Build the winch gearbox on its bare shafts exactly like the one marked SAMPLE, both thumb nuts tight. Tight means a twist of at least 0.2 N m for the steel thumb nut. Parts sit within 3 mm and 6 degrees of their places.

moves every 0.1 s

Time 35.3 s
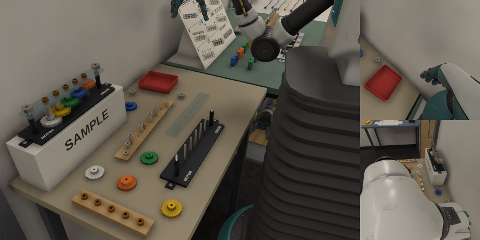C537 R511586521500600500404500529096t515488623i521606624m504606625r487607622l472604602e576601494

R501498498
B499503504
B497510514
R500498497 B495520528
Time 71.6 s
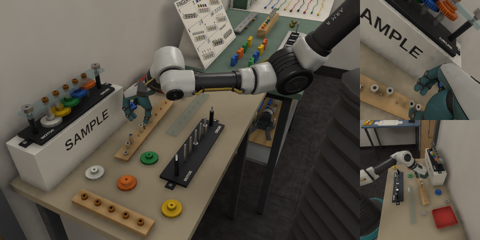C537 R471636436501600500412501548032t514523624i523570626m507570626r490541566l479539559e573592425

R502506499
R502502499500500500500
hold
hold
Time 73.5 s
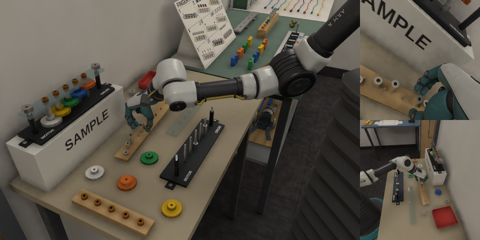C537 R471645437500600500412500548032t514523624i523570626m507570626r490541566l479539559e574593424

hold
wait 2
Rt501505500i500494500m500494500
hold
Ri500493499m500494499
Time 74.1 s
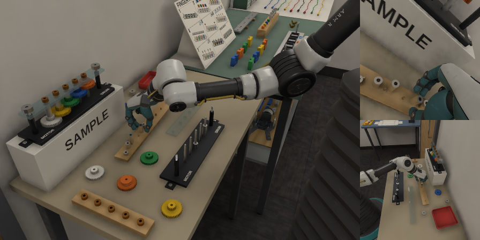C537 R471645437500600500412500548024t515527624i523566626m507566626r490541566l479539559e574593424

Rt500504500i500493499m500494499
Rt500504500i500494500m500495500
Rm500496500
Rt500504500i500496500m500496500
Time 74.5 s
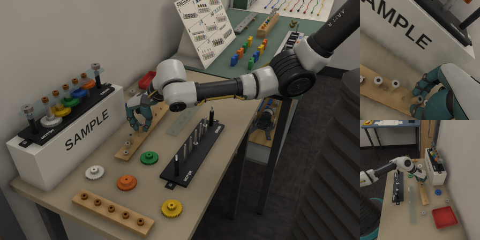C537 R471645437500600500412500548013t515531624i523559626m507560625r490541566l479539559e574593424

Rt500504500i500494500m500495500
Rt500504500m500495500
Rt500504500i500494500m500495500
Rt500503499i500498499m500499499
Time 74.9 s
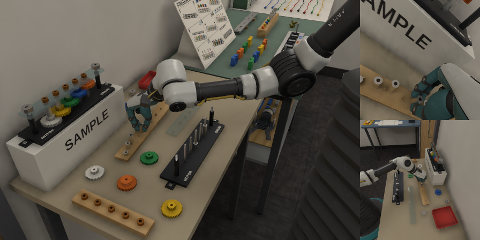C537 R471645437500600500412500548007t515533625i524555626m507555626r490541566l479539559e574593424

Rt501510497i499495498m499497498r500500499l500500499
Rt502517494i498493496m499494496r500500497l501500497
Rt502518493i498492496m499493496
Rt502517494i498491496m500492496r500500497
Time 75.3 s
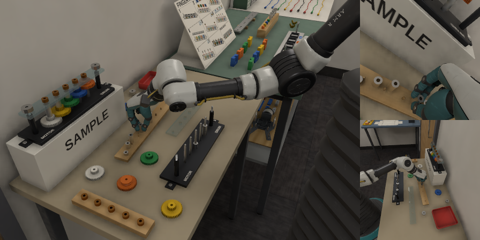C537 R471645437500600500412500548004t515536624i524554625m506555625r490541564l479539558e574593424

Rt501515495r500500497l501501497
R501495499
R502491499r500500497
R502486500r500501497l500500498
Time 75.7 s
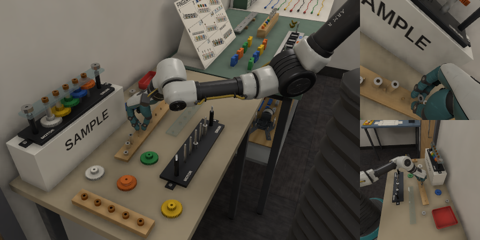C537 R471643437500600500412500548003t515536624i524553625m507555625r490541560l480540554e574593425

R501481500
R501475500
R502470499t502516494i497492497r500501498l500501498
R509469498
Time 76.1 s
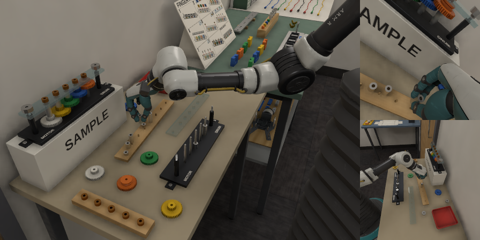C537 R472636437500600500412500548003t515536624i524553625m507555625r490541558l479540553e574592427

R516469497
R527478494t502515495i498491497r500501499l500501499
R535486491499499500500
R539493490
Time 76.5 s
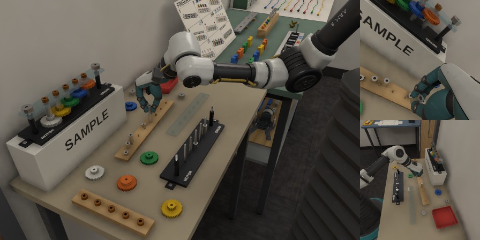C537 R481626435499600500412500547003t515536624i524554626m507555625r490543556l478541551e582594432

R540495491
R541498491
R540499490
R538499491
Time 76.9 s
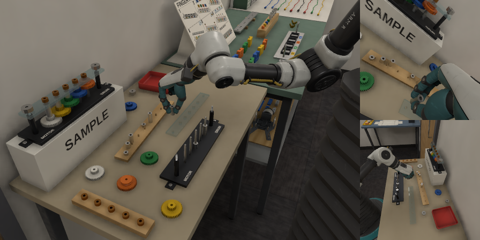C537 R496625432499600500412499547003t515536624i524554626m507555625r490543556l478542551e597596436

R535500492
R532500492
R529500492
R524500493
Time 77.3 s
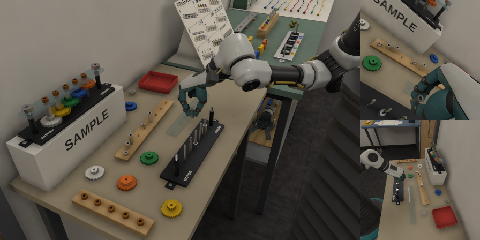C537 R512625428499600500412500547003t515536624i524554626m507555625r490543556l478542551e609597437

R518501495
R511504496
R505505497
R501504498
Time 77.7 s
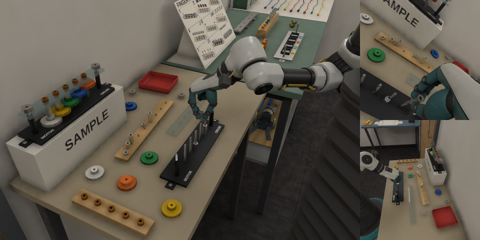C537 R517627427500600499412500547003t515536624i524554626m507555625r490543556l478542551e615597435

hold
hold
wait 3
R499499498
hold
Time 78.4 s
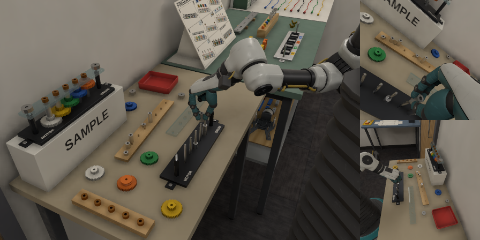C537 R517627427500600499412500547003t515536624i524554626m507555625r490543556l478542551e615598435

hold
hold
R500499499501500500500t503516494i497491496
R500500498501500502500
R499501497502500503500
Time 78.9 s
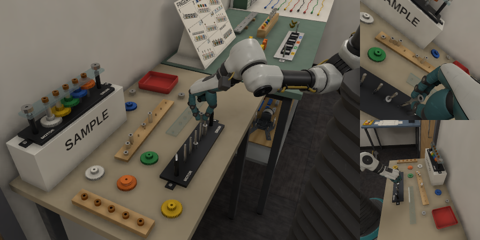C537 R517627427499600500412499547003t516536624i524554625m507555625r490543556l478542551e615598434

R500501498
R500502498501500501500
R500504499
R500505499
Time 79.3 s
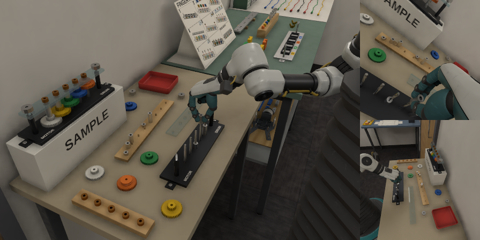C537 R517629426497600502412496547003t516536624i523554626m507555625r490543556l478542551e617598432

R500504500
R500504499
R500504499
R500504498
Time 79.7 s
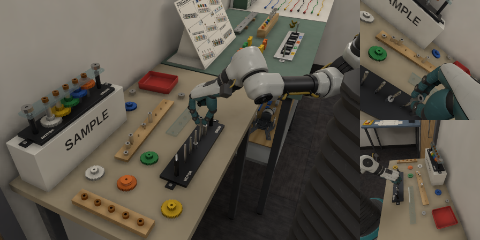C537 R517631426497600502412496547003t516536624i523554625m507555625r490543556l478542551e617598432

R500504498
R499504498
R500504499t502515495i498490496
R500504499
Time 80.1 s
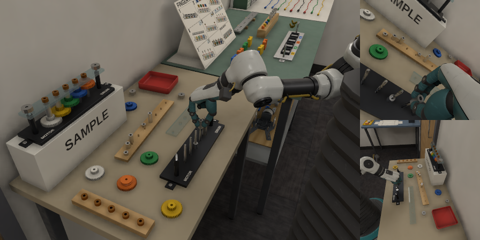C537 R517633426497600502412496547003t516536624i523554625m507555625r490543556l478542551e618599431

R500505499
R500505499
R500505499
R500504499
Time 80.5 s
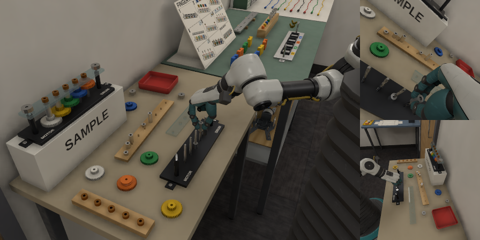C537 R517636426497600502412496547003t516536624i524554625m507555625r490543556l478542551e618599430

R500504499
R500504499
R500504499
R500503499
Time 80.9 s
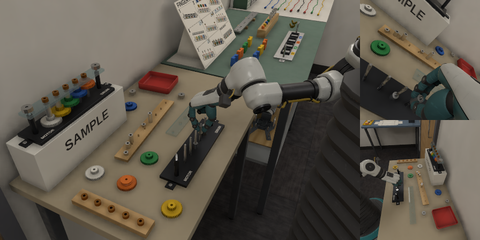C537 R517638426497600502412496547003t516536624i524554625m507555625r490543556l478542551e619599430

R500503498
R500503498
hold
hold
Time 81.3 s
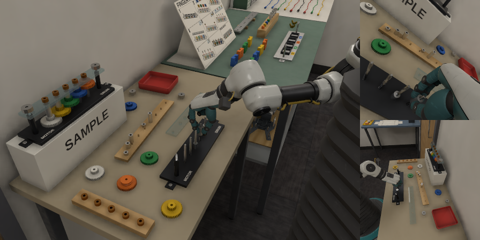C537 R517639426497600502412496547003t516536624i524554625m507555625r490543556l478542551e619599429

hold
Rt500508497i499495498m499496498
Rt501500500i500499500m500499500
Rt500498500i500502500m500502500
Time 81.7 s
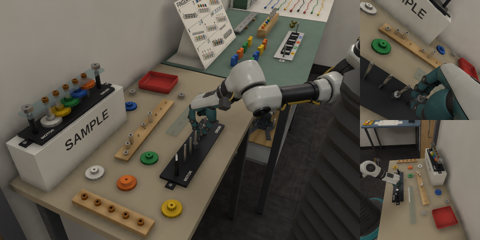C537 R517639426497600502412496547005t516535624i524554626m507555625r490543556l478542551e619599429

Rt500496500i500504500m501505500
Rt500490500i500513500m500512500r500499502l500499501
Rt500487500i501517499m500516499r500498504l500498505
Rt500492500i499513499m499511500r500499503l500499504
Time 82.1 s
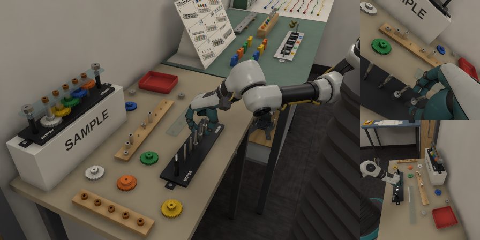C537 R517639426497600502412496547029t516524624i525568625m507569624r490541559l478540553e619599429

Ri499505500m499504500r500499506l500499503
Rr500499505l501499504
Rl501499504
Rt499501500r500500502l501500504
